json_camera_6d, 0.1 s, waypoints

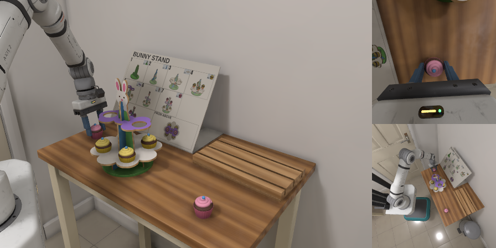R -327 21 1193, 14 94 32, -62 33 -71, 49. Base. Camera 553, 0 -91 -42
{"arm": {"position": [-0.327, 0.021, 1.193], "rotation": [0.771, 0.102, -0.629, -0.622, 0.331, -0.709], "gripper": 0.049}, "base": [0.000, 0.000, 0.000]}

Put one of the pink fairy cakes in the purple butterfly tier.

{"arm": {"position": [-0.327, -0.015, 1.176], "rotation": [0.771, 0.102, -0.628, -0.622, 0.332, -0.709], "gripper": 0.047}, "base": [0.000, 0.000, 0.001]}
